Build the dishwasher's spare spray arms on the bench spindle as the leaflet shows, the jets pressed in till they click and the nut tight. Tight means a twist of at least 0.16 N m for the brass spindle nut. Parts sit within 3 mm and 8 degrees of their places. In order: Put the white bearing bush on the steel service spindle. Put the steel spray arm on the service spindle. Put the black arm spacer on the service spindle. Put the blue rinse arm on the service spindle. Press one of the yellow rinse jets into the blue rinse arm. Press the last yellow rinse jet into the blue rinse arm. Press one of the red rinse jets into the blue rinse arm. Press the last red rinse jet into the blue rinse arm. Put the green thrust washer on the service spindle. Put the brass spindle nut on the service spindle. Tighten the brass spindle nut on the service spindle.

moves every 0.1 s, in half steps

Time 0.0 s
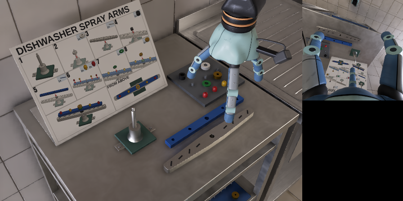C544 R538621383500600500409500458142t500418647i571541647m429541647e613548340

Rt500501500i499500500m501500500
R501500509t500512500i490494500m510494500
R502500525
R503508548500502500500t500511499i491495499m509495499
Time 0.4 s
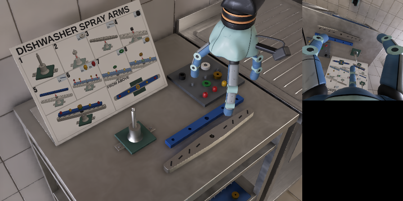C544 R539621387500600500409500458126t500429647i561535647m439535647e612548340

R503520572500504500500t500507499i491495499m509495499
R506534587500506500500t500506500i490495500m510495500
R510542593500506500500t500505500i490494500m510494500
R513550598502508499500t500506500i489494500m511494500
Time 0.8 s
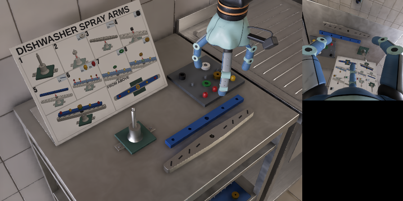C544 R540629406500600499408499462105t500437647i551529647m449529647e603549347

R513554601503508501500t500507500i490494500m510494500
R510556601503508501500t500508500i490494500m510494500
R509556599502508499500t500508500i490494500m510494500
R507556600502510499500t500508500i490494500m510494500
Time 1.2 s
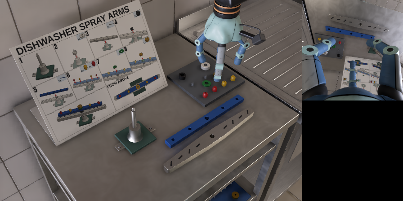C544 R543641428500600499405500468080t500446646i539523647m461523647e594554360

R507554600503510501500t500509500i490494500m510494500
R507554600503508501500t500510500i490494500m510494500
R509554599503510501500t500512500i496497500m504497500
R508556597503510501500t500512500i496498500m504498500
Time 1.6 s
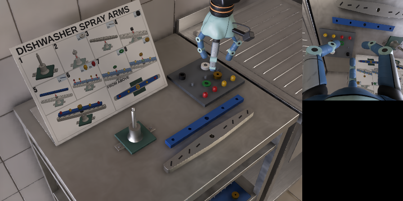C544 R545653450500600499403500475057t500459647i530517647m470517647e587563377

R506556594503508501500t500511500i498499500m502499500
R503554593502508499500t500505499i490494498m510494498
R501554594502510499500t500504500i499499500m501499500
R500556595503510501500t500506498i492496497m508496497
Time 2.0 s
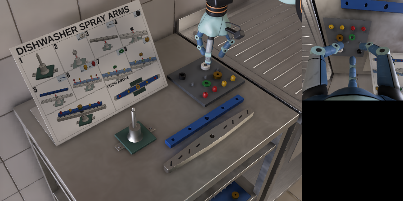C544 R545665470500600499402500481044t500467646i525514646m475514646e583578393

R501558594503508501500t500502501i504502501m496502501
R503556586503506501500
R502554577503506501500t500498501
R502542558
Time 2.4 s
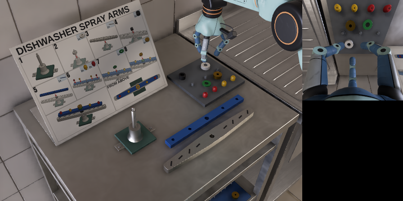C544 R546677488500600499401500486047t500468647i527515647m473515647e580599408

R502528532501502502500
R500514514
R499506506
hold
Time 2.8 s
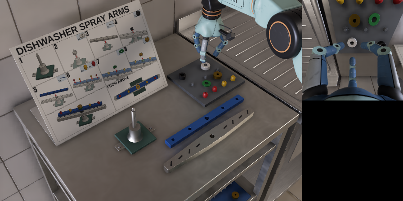C544 R546679491500600500401499487048t500468647i528516647m472516647e580607412

hold
hold
R502516499
R503534501
R503542501
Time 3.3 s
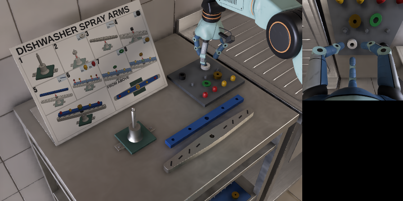C544 R547683491500600500401500487048t500468647i528516647m472516647e580607412

R503544501
R501536502
R500524500
R500512500
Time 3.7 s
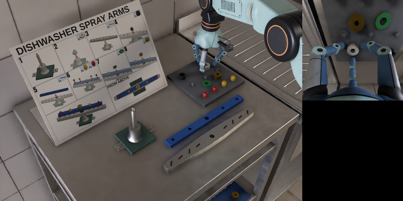C544 R547691492500600500401499487048t500468647i528516647m472516647e579610413

hold
hold
Rt500505500i495498500m505498500
hold
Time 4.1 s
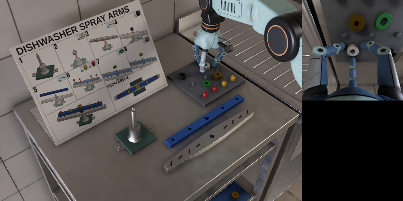C544 R547691492499600500401499487044t500470647i526515647m474515647e580610413

Rt500505500i495498500
Rt500505500i495497500m505497500
Rt500505500i496497500m504497500
Rt500505500i496497500m504497500
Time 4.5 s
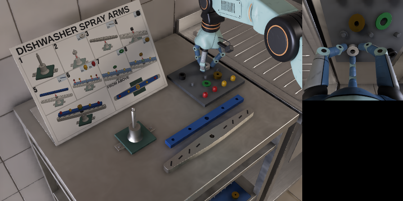C544 R547691492499600500401499487032t500477647i521512647m479512647e580610413

Rt500505500i495497500m505497500
Rt500505500
Rt500502499i497498499m503498499
Rt500506497i491495496m509495496
Rt500510495i486492492m514492492
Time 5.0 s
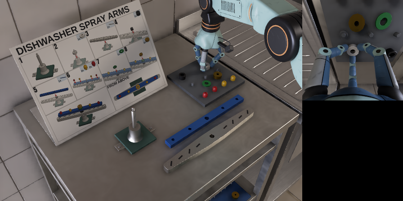C544 R547691492499600500401499487027t500479646i519511647m481511647e580610413

Rt500512495i485491492m515491492
Rt500511495i485492492m515492492
hold
hold
R498490497
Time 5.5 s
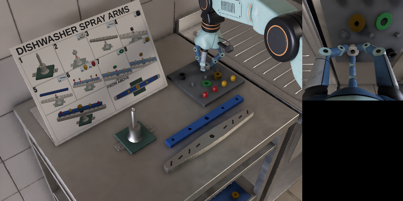C544 R547691491500600500401500487026t500480646i518510646m482510646e579610413

R495478492502502499500
R490474485502504499500
R482472476500506500500
R471464462498512501500
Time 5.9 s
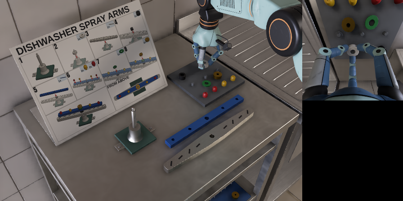C544 R544685487500600500400500491026t500480646i518510646m482510646e579604410

R461454447500520500500
R452450433499526498500
R445454426497528499500
R441460424498530501500
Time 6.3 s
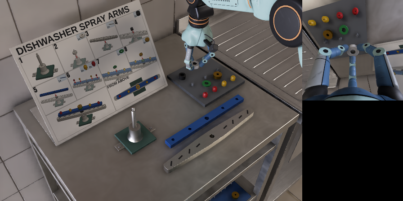C544 R533675472500600500401500510026t500480646i518510646m482510646e575591401

R440466422500532500500
R438468419500532500500
R436470420498532501500
R438470421498534501500
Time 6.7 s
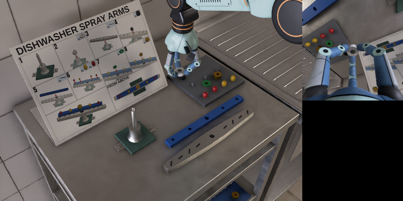C544 R519668455500600501406500535026t500480646i518510646m482510646e571581390

R440472425497534499500
R440472425497534499500
R441474424500534500500
R442476421500532500500
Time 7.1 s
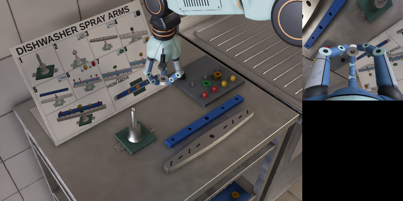C544 R506662438500600501418500558026t500480646i518510646m482510646e567576381

R440478422498532501500
R436482422498530501500
R435482425498526501500
R445490433500522500500
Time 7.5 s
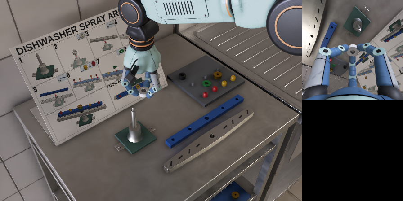C544 R492658421500600500433500574026t500480646i518510646m482510646e563575374

R459498443500518500500
R473504462498512501500
R484508479498506501500
R493506493
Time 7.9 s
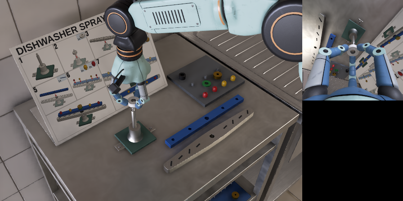C544 R487659414500600500439500579026t500480646i518510646m482510646e559575370

hold
Ri485494493
hold
hold
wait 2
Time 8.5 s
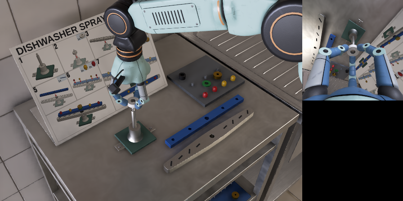C544 R487659414500600500439500579026t500480646i518510646m481510646e559575370

R500510500
R500520500
R499526498
R499524498
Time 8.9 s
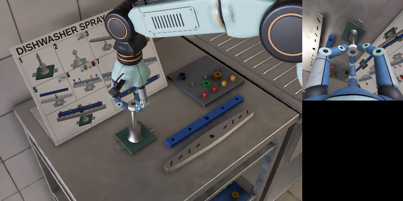C544 R487663414500600500439500579026t500480646i518510646m481510646e559576371

R500522500
R498518501
R500510500
R501504502
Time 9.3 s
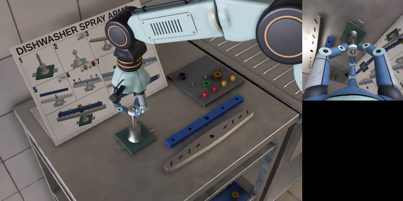C544 R487666413500600500439500579026t500480646i518511646m481510646e558577371

Rm515494493
hold
hold
R500512500
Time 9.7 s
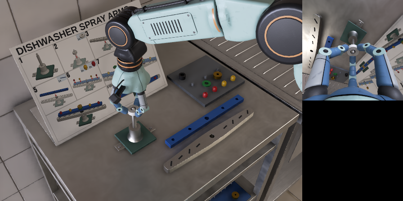C544 R487666413500600500439500579026t500480646i519510646m482511646e558577371

R499526498
R497542499i484493492m515493493
R497550499
R497548499
